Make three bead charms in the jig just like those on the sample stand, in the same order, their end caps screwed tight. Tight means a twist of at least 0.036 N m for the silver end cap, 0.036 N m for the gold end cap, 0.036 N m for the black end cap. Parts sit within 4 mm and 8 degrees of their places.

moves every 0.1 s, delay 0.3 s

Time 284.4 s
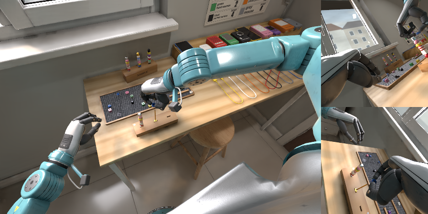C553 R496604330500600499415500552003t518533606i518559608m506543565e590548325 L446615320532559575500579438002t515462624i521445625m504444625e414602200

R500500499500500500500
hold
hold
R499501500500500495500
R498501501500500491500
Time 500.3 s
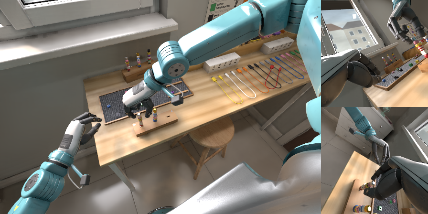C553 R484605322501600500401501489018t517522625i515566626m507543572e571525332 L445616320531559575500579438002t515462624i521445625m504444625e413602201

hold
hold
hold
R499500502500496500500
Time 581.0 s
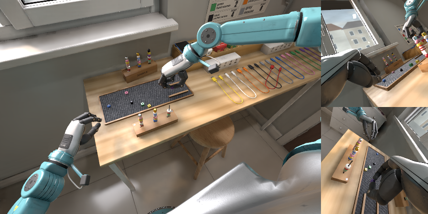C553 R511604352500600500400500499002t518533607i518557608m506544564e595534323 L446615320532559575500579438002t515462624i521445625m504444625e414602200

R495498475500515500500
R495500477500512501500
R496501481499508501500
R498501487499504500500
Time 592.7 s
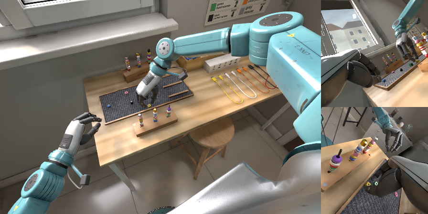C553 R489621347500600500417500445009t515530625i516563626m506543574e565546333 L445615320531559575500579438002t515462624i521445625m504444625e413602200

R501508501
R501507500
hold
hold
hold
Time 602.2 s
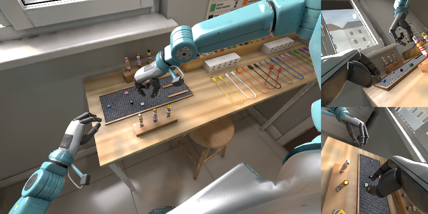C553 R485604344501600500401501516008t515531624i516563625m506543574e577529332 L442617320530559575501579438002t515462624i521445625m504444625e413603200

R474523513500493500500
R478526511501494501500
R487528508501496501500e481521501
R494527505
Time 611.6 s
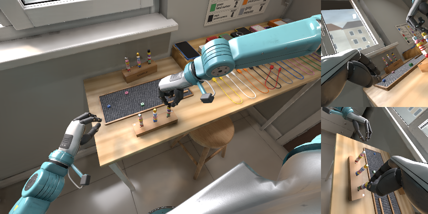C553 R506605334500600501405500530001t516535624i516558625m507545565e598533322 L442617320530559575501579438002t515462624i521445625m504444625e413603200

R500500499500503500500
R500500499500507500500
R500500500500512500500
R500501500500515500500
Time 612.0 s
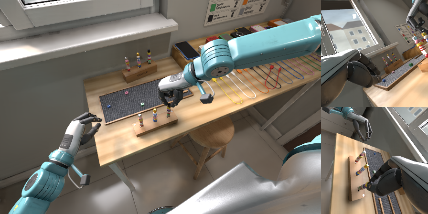C553 R506605334500600501405500531001t516535624i516558625m507545565e597533322 L442617320530559575501579438002t515462624i521445625m504444625e413603200

R500501500500517500500
R500501500500518500500
R499500500500518500500
R500500500500517500500
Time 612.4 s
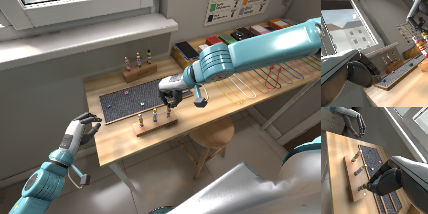C553 R506605334500600500410500544001t516535624i516558625m507545565e597535322 L442617320530559575501579438002t515462624i521445625m504444625e413603200

R500499500500517500500
R500500500500517500500
R500500501500518500500
R500500501500518500500e486499509
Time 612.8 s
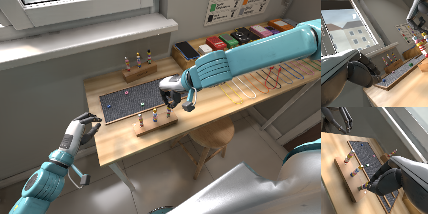C553 R506605334500600500426500568001t516535624i516558625m507545565e595536324 L442617320530559575501579438002t515462624i521445625m504444625e413603200

R500500500500517500500
R500500499501517500500
R500500499500517500500
R500500500500517500500
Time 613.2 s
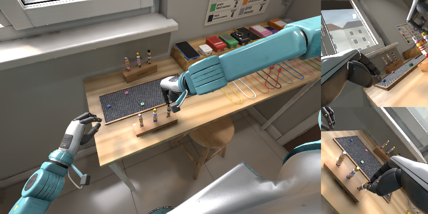C553 R509604333500600500445500583001t516535624i516558625m507545565e593535325 L445616321531559575500579438002t515462624i521445625m504444625e414602201

R500500500500517499500
R500500500500517499500
R500500500500515500500e483499507
R500501500500511500500
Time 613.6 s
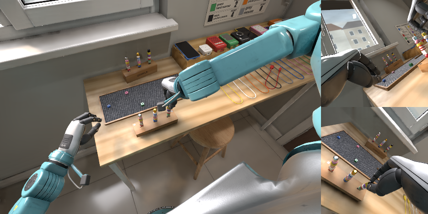C553 R509603333500600500467500594001t516535624i516558625m507545565e586536328 L445616321531559575500579438002t515462624i521445625m504444625e414602201

hold
R500500500500502499500
hold
R500501500500500500500
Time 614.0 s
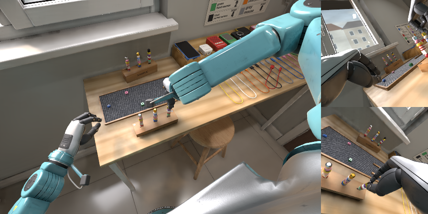C553 R509603333500600500488500599001t516535624i516558625m507545565e580536331 L446615320531559575500579438002t515462624i521445625m504444625e413601200

hold
hold
Rt500503499i500498499
R500500500t500499500i500499500
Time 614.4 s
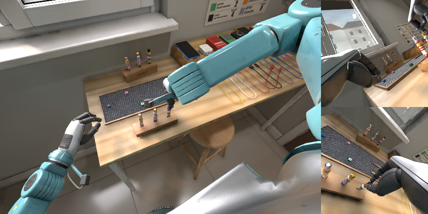C553 R509603333500600500489500599001t516535624i516558625m507545565e579536331 L446615320531559575500579438002t515462624i521445625m504444625e413601200

Ri500501500
Rt500498500i500502500
Rt500498500i500502500
Rt500497500i499503500
Rt500496500i499505500m500499503
Rt500496500m500499505
Ri500504500m500500504
Ri500502500m500501504
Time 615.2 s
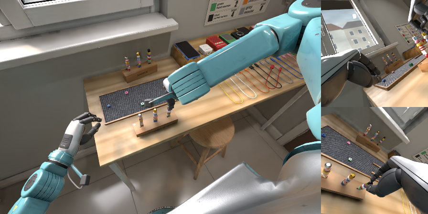C553 R509603333500600500489500599005t515532624i516560625m507545565e579536331 L446615320532559575500579438002t515462624i521445625m504444625e413601200

R500501500500497500500m500501503
R500502499500493500500
R500502498500487500500m499500502
R500501499500480500500
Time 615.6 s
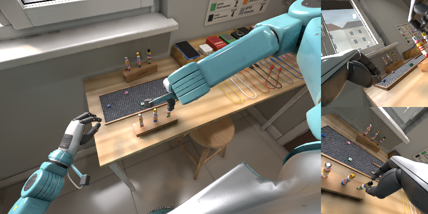C553 R509603333500600500489500599012t515528624i515566625m507544570e579536331 L446615320532559575500579438002t515462624i521445625m504444625e413601200

R500500500500474500500
R500500500500470500500m500499501
R500500500499467500500e530494484
R500500500499467501500m500500501
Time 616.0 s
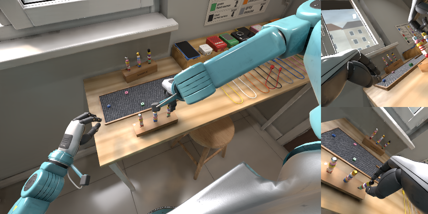C553 R509604332501600500471500596012t515528624i515566625m506544573e584536329 L446615320532559575500579438002t515462624i521445625m504444625e413601200

R500499500500467501500m500500501
R501500500500467500500
R500501500499467500500
R500500500499467500500
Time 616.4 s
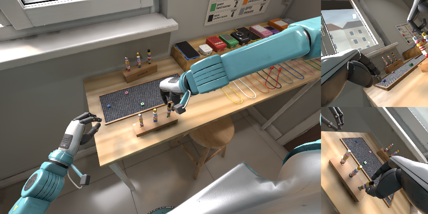C553 R509604332501600500432501573012t515528624i515566625m506543574e595535323 L445616320532559575500579438002t515462624i521445625m504444625e414601201

R500500500500467500500
R500500501500466500500
R500500501500466500500
R499500501500467501500
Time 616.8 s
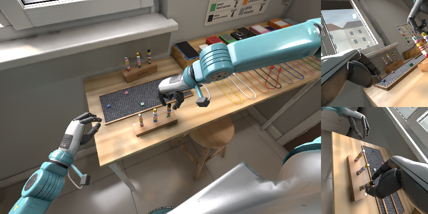C553 R509605332501600499406501534012t515528624i515566625m506543574e600533320 L445616321532559575500579438002t515462624i521445625m504444625e414602201

R500500499500467501500
R500499499499466500500
R500499499499466500500
R499499500500466500500
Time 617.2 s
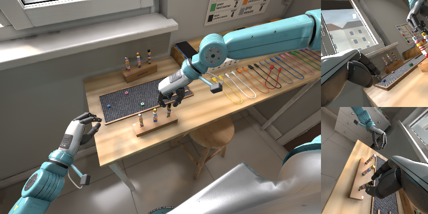C553 R509604333501600500401501488012t515528624i515566625m506543574e597532322 L445616321531559575500579438002t515462624i521445625m504444625e414602201

R499500500500466500500
R499500500500467500500e473501513
R500501500500467500500
R500501500500467500500
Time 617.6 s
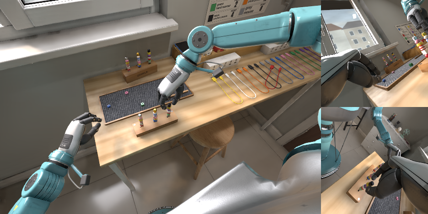C553 R509604333500600500414500448012t515528624i515566625m506543574e590534326 L445616321531559575500578438002t515462624i521445625m504444625e414602201

R500500500500468500500
R500500500500471499500e473499507
R499500500500476499500
R499500500500483500500
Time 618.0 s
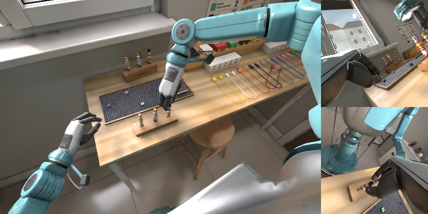C553 R509604332500600500448500415012t515528624i515566625m506543574e579535331 L446615320531559575500579438002t515462624i521445625m504444625e413601200

R500501500500490500500
hold
R500500500
R500500500501500500500
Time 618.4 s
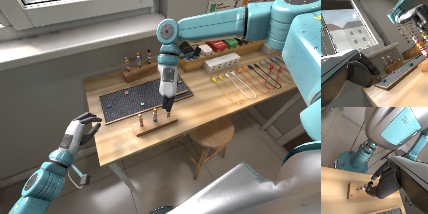C553 R505606333500600499488499401012t515528624i515566625m506543574e567537335 L442617320530559575501579438002t515462624i521445625m504444625e413603200

hold
hold
R500499501
Rt500502500i500498500
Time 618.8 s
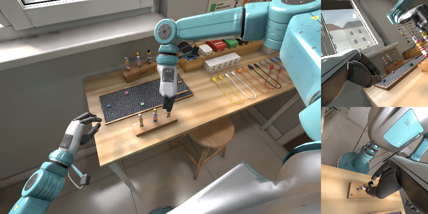C553 R509604333500600500490500400012t515528624i515566625m506543574e569536334 L445616321532559575500579438002t515462624i521445625m504444625e414602201

R499499501t500504500i500495500
hold
Rt500504500i500495500
Rt500503500i501495500
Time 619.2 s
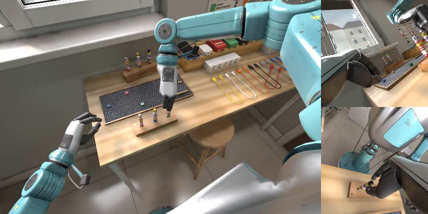C553 R509604333500600500490500400010t515529624i515565625m506543574e569535334 L445616321532559575500579438002t515462624i521445625m504444625e414602201

Rt500503500i501495500
Rt500503500
Rt500501500
Rt500504499i500495498m500500498
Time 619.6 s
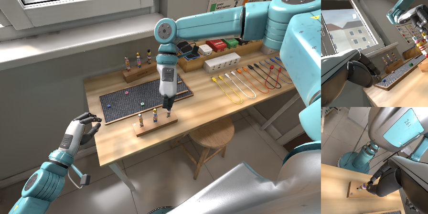C553 R509604333500600500490500400003t515533624i516559626m506543574e569535334 L445616321531559575500579438002t515462624i521445625m504444625e414602201

Rt501508498i501492497m500500497
R500500500500501500500t501508497m500500497
R500500500500508500500t500509497i501492497m500500497
R501500500500515500500i501492498m500500497
R501500500500519500500m500500497
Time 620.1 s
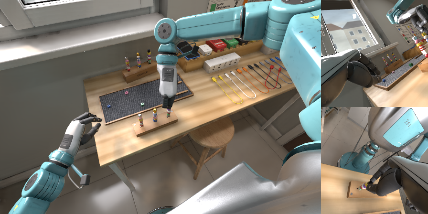C553 R509604333500600500490500400001t515534624i516557625m506544572e569535334 L445616321532559575500579438002t515462624i521445625m504444625e414602201

R500500500500520500500t501508498m500500497e516497496
R500500500500520500500
R500500500500519500500t502507498i501494497m500500497
R501500500500519500500t502505499i500497499m500500497
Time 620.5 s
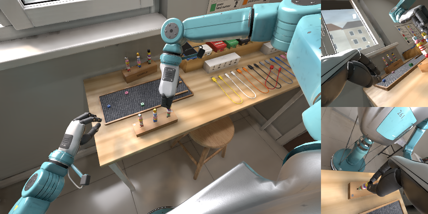C553 R509604333501600500469501405001t514535624i516556626m506544569e574536333 L445616321532559575500579438002t515462624i521445625m504444625e414602201

R501500501500520500500t502504499m500500499
R501500501500520500500m500500501
R501500500500519500500e516497493
R501500500500519501500m500500502
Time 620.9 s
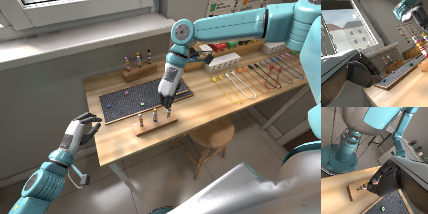C553 R509604333501600500447501415001t514534624i516557625m506544566e580535331 L445616321532559575500579438002t515462624i521445625m504444625e414602201

R500500500500520501500
R500500500500520500500
R500500500500519500500
R500500500500519500500e512495494
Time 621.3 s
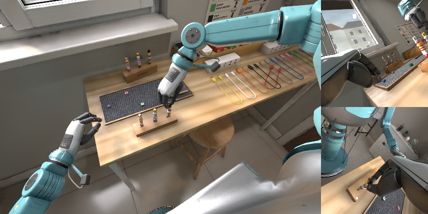C553 R506606334501600500424500435001t515534624i516557626m506544567e584536330 L442618320530559575501579438002t515462624i521445625m504444625e413603200

R500500500500520500500
R500500500500520500500
R501500500500519500500
R501500500500519500500
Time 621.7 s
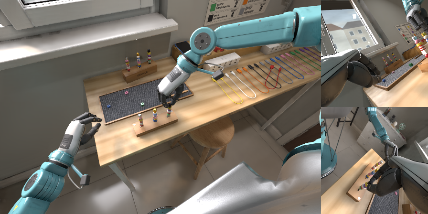C553 R509604333501600500408501460001t515534624i516557626m506544568e593533325 L445616320532559575500579438002t515462624i521445625m504444625e413602201

R500500500500520500500
R500500500500520500500
R500500500500520500500
R500500500500520500500
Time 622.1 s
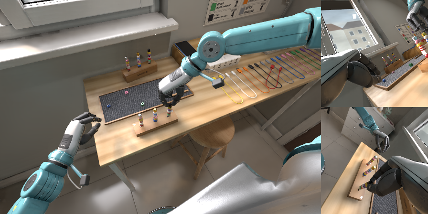C553 R509603333501600500401501488001t515534624i516557626m506544568e597531322 L446615320532559575500579438002t515462624i521445625m504444625e413601200

R499500500500520501500
R499500500500520500500
R500500500500520500500
R500500500500520500500
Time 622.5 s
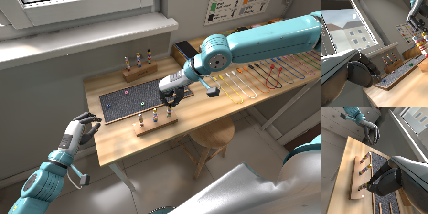C553 R509603333501600499401501516001t515534624i516557626m506544568e600531320 L446615320532559575500579438002t515462624i521445625m504444625e413601200

R501500500500520500500
R500500500500520500500
R500500499500520500500
R500500499500519500500
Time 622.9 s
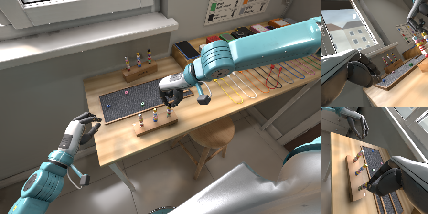C553 R509603333501600499410501543001t515534624i516557626m506544568e601533320 L446615320532559575500579438002t515462624i521445625m504444625e413601200

R500501500500519500500
R500500501500520500500
R500500500500520500500
R500500499500520500500
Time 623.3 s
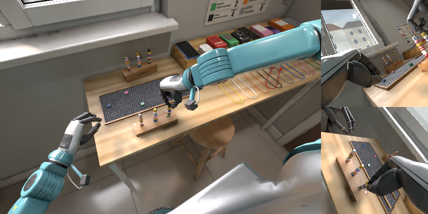C553 R509603333500600499425501567001t515534624i516557626m506544568e599535321 L446615320531559575500579438002t515462624i521445625m504444625e413601200

R500500499500519500500
R500500500500519500500
R500501500500520499500
R499501500500520499500
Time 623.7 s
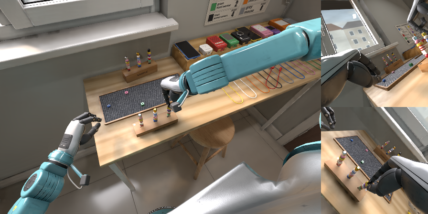C553 R509603333500600499445501583001t515534624i516557626m506544568e594536324 L446615320531559575500579438002t515462624i521445625m504444625e413601200

R499500499500518500500
R500500499500511500500e486499505
hold
R500500500500501499500
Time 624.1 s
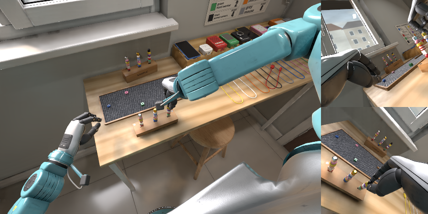C553 R509603333500600499470501595001t515534624i516557626m506544568e586538328 L446615320531559575500579438002t515462624i521445625m504444625e413601200

hold
R500500500500500500500
Rt501502500i500498500
Rt500501500i500499500
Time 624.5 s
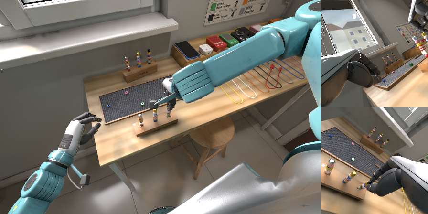C553 R509604333500600499480501598001t515534624i516557626m506544568e582537330 L446615320531559575500579438002t515462624i521445625m504444625e413601200

Rt500499500i500501500
Rt500498500i500502500
Rt500497500i500503500
Rt500497500i499503500
Rt500495500i499507500m500500502
Rt500497500
